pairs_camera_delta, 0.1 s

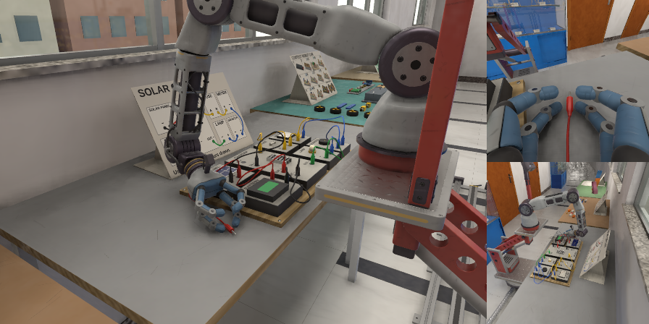R -33 131 809, 52 67 -53, -82 22 -53, 22, tips 18 -20 131, 18 18 128, -18 18 147, -18 -17 147. Base. Camera 451, -1 -93 -37

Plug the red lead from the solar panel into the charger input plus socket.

position x=+0 y=+0 z=-1 rotation rx=+0.0 ry=+0.0 rz=+0.1 grip=+1 thumb thumb_x=+0 thumb_y=-1 thumb_z=+0 index index_x=+0 index_y=-1 index_z=+0 middle middle_x=+0 middle_y=-1 middle_z=-1 ring ring_x=+0 ring_y=+1 ring_z=+1 | base forward=+0 left=+0 turn_left=+0.0
